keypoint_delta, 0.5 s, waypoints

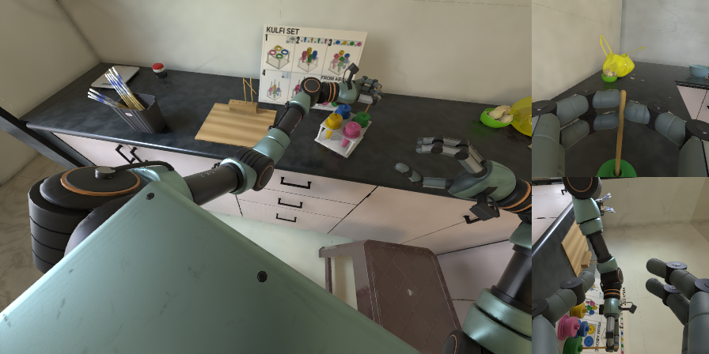R 311 293 236, -85 0 53, 0 -100 0, 52, tips 0 -35 146, 12 34 147, -12 34 147. L 372 334 550, 100 0 6, 6 -1 -100, 1, tips 0 11 129, 12 -7 130, -12 -7 130. Base. Head 32 57. Camera 544, 0 84 54, 100 0 0

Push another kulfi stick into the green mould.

R500500500500505500500496500t500500500i500500500m500500500 L500513500500499504500499495t500498499i500502499m500502499 B500500500
